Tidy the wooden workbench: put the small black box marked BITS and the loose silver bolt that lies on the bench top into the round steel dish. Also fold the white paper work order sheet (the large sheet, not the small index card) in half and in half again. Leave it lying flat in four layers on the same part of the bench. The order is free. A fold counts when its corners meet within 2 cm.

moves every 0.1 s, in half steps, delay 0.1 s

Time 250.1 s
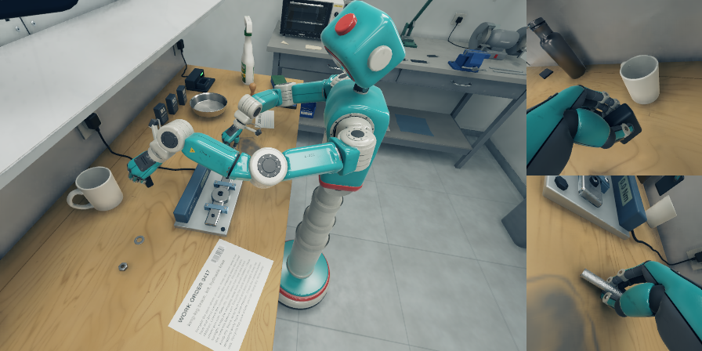C547 R481640409500600500418500442000t511530580i515535582m503531581r494527542l486526538e530612460 L431612354468588535574500567013t510483582i515460582m502460583r492461580l482464572e508595343

R504476501t501512494i499493497m500496498l500500498
R504468501t501509496i499493497m500498499r500500498
R504456501t501507497i500495498m501500500
R504444501r500500498l500500498
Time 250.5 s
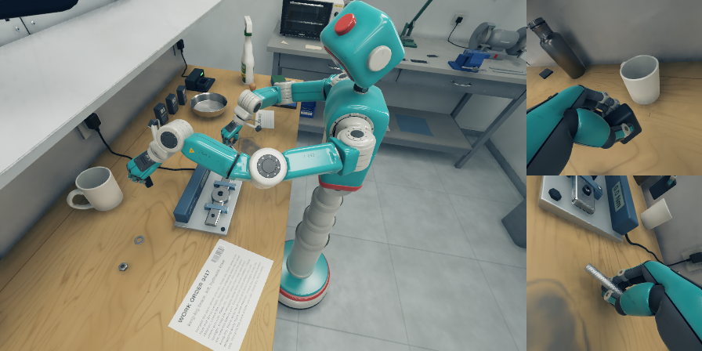C547 R481634408500600500418500443000t511530580i515535582m504531581r494527540l486526536e529610460 L431612354468588535574500567013t510483582i515460582m502460583r492461580l482464572e509595343

R504442501m500499499 Lt503481494i498512495m501505497r500502499
R504450501t500504498i499497499r500500498
R504468501t500502499i499498499m499499499r500501499l500501499
R503486503m500499500l500501500
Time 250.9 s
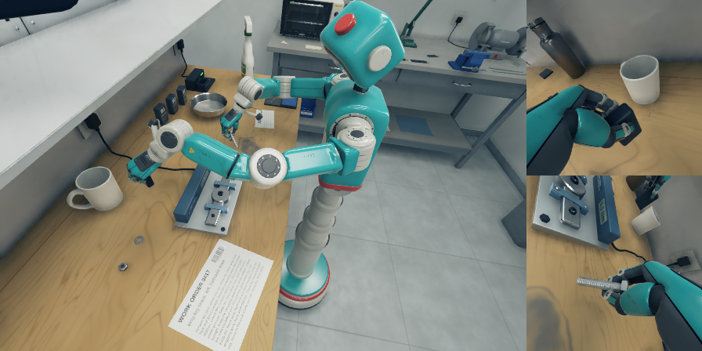C547 R481624408500600500418500442000t511530580i515535582m504532581r494527538l486526534e527605459 L431612354468588535574500567013t512483582i512460582m503461582r492462579l482464572e509595343

R503496503t500503499 Lt500481494m500504499
Rl500501500
Rt500504499i499497499m500498499
R503498505500502500500t500503499m500499499
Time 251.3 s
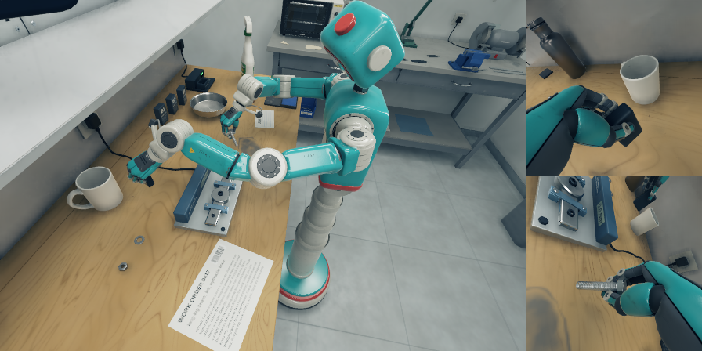C547 R481624408500600500418500443000t511530580i515535582m504532582r494528538l486527534e527605459 L431612354468588535574500567013t511483583i512460582m503461582r492462579l482464572e509595343

R495494521497508503500
R487490540494514507500 L510498509502502502500
R479490555492520508500t500504499 L524498536502512502500t499481494
R475494564490526508500 L541498563500522500500
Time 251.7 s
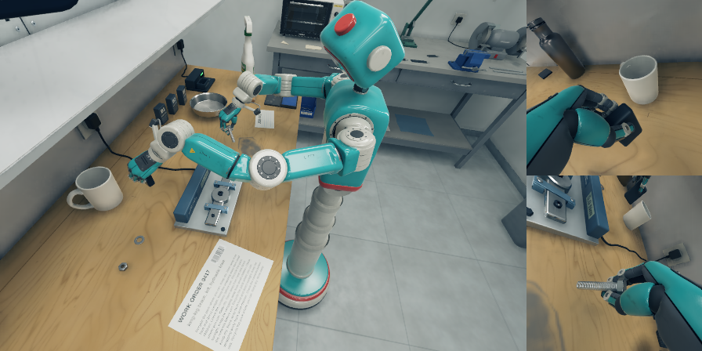C547 R478622415496600497413495450000t511530581i515535582m504532581r494528538l486527534e529605463 L433612356468587537576500564013t511483583i512460582m503461583r492462579l482464572e509596342

R471496573488530509500 L549500575498528500500e505514489
R470498579487532513500t500505498i500496499m500498500 L548502577500528500500
R469498581487534513500m500497499e521500525 L546502576500528500500
R467498581487534513500t500506497i499495498 L546500576500528500500
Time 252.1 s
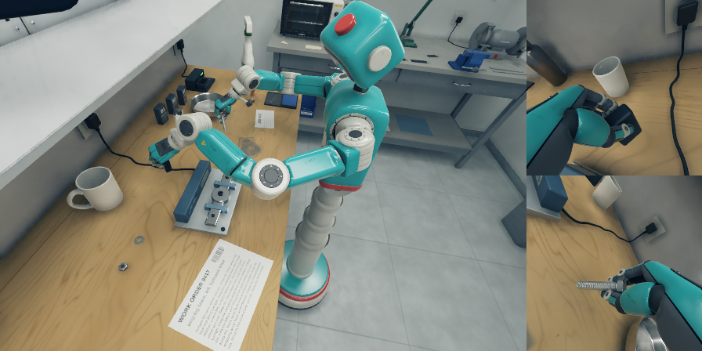C547 R470622431487599490405484472000t511530581i516535583m504532582r494528538l486527534e534606470 L442613372476588542588501548013t510483583i512460582m503460583r492461579l482464572e510599339

R467498581489534512500 L547500574500528500500
R467498581489534512500t500507497i498495498r499501499 L545502574500528500500
R468498579487534513500i499495498m499497498 L545506574500528500500
R470498579487534513500 L545508572500526500500
